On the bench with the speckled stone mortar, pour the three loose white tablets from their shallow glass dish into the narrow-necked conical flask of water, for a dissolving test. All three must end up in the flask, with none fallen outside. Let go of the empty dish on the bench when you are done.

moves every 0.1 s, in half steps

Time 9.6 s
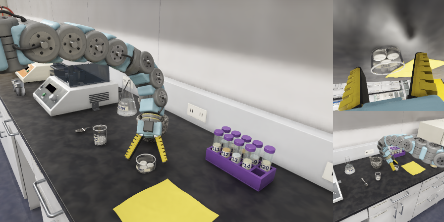C522 R492614417494579439600500490092e462525428

R498508495
hold
hold
R500500500500500500464
hold
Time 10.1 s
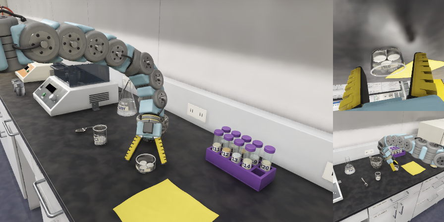C522 R491614417494579440600500491084e462525428

hold
hold
hold
hold
R500496500500500500493
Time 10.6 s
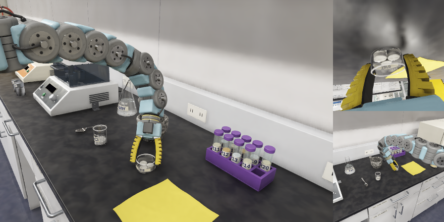C522 R491614416494579440600500491060e462526428

R500488500500500500504
R502476501
R502464501
R502460501
R501462503
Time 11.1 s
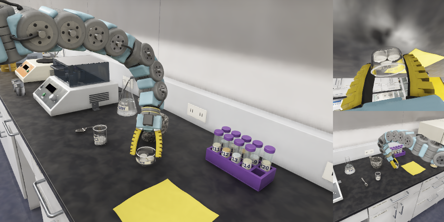C522 R491606417495580440600500491060e462518427

R500474500
hold
hold
hold
hold
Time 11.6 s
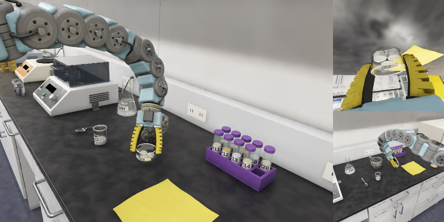C522 R491604417494580440600500491060e463515427

R500486504501502498500e491494500
R502470510504502497500e483486498
R498452526511504496500e471470495
R500436540518508495500e465468494
R500432554524510496500e468468493
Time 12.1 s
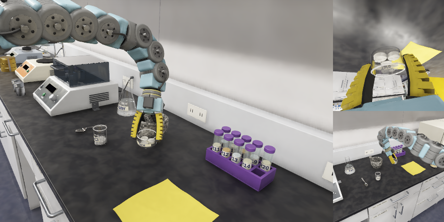C522 R491592423493586450599499485060e458509426

R500438558526512497500
R497438565528514498500
R496432581535516497500e492448489
R492430592540520495500e480462490
R486436600543524494500e470476492
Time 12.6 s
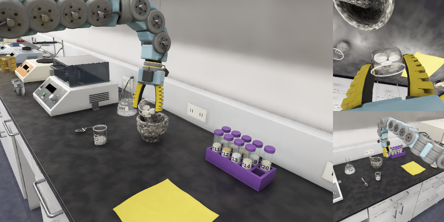C522 R490574445491598481595503470060e453496423

R485442607544526493500e470480494
R480452608541526494500e466500501
R477458609541526494500e462526506
R475466613541526494500
R476470617544528493500
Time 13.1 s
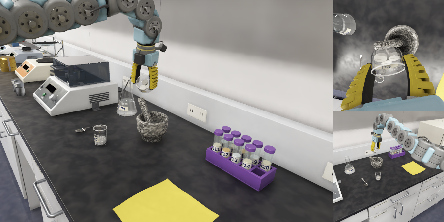C522 R484562475497598520586513450060e444496423

R473474623544530493500
R471484622543532494500
R471488622543532494500
R469492621542534492500
R466500619539536493500
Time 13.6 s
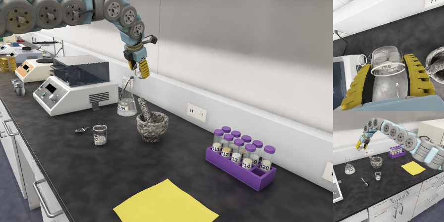C522 R476559508513585552569530434060e434497428

R462504617539534493500
R465506608537532494500
R467514593533530496500
R472516580529526496500
R476516566522522495500
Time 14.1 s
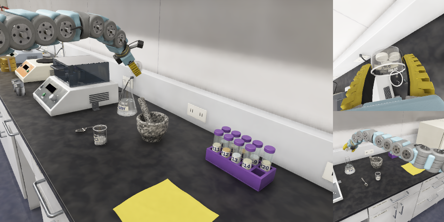C522 R468561533532567566551547428060e421512439

R481514548517516497500
R487514531512508499500
R492506516507504499500
hold
hold
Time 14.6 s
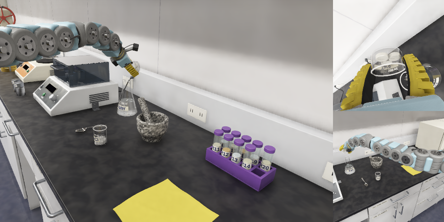C522 R466563539537562569546552428060e417520442

hold
R496512498505498489500
R494518495513498478500
R494520490514500471500
R496514496515502470500
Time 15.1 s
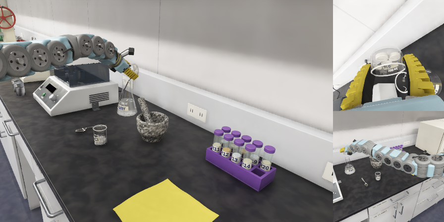C522 R465566538545551573555549432060e413532439

R494508499514500471500
R493508496512500475500
R497504496512502479500
R497502496512500484500
R497502496509500487500
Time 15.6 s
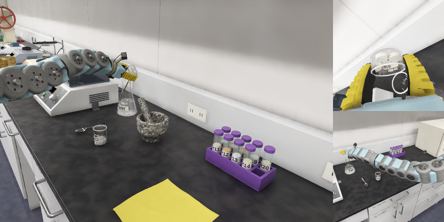C522 R463568537554533578564544437060e409548433

R498498499507500490500
R497498501506500492500
R499502497506500492500
R499504497506500492500
R498500499505500494500
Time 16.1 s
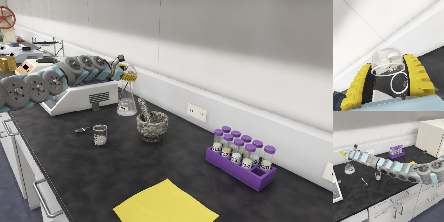C522 R463568537556525579567543439060e409555431

hold
R500498500503500499500
hold
hold
hold
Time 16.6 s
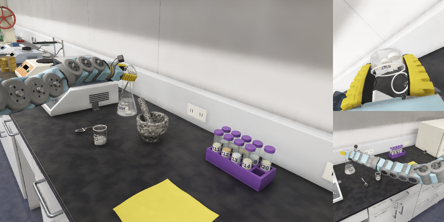C522 R463568537556523579567543440060e409557431

R503500504485498499500
R504500506468498497500
R498496508462496492500
R493500505461494485500
R494504504461494479500
